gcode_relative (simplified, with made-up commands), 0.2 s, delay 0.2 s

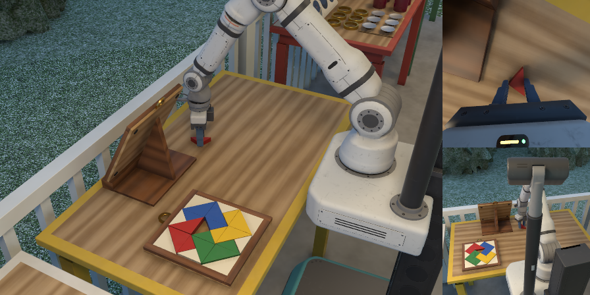R 578 -14 23, 0 0 -100, 38 -92 0, 33. Base. Camera -35 1140 960, 34 -73 -60, -91 -42 -1

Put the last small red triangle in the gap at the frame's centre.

G91 G1 X-7.2 Y3.9 Z23.5 A0.0 B0.0 C0.5 S29.6
